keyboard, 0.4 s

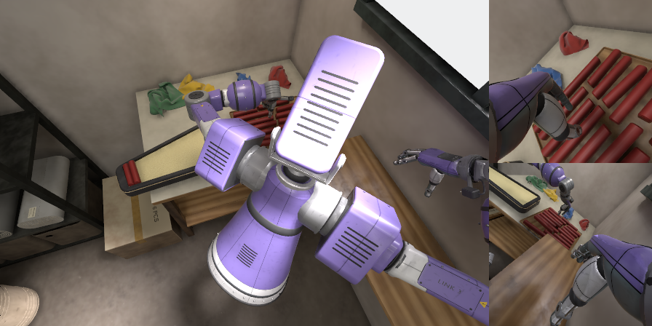R 500 634 325, 0 100 0, -43 0 90, 96, tips 15 -12 123, 21 106 124, 4 106 125, -13 107 122. L 123 879 803, 0 99 -11, 1 -11 -99, 19, tips 15 -24 125, 15 -70 126, 6 -44 74, -10 -40 66. Base. Camera 1006, 0 86 51, 100 0 0

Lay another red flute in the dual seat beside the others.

L> d86 s8 i3 q9
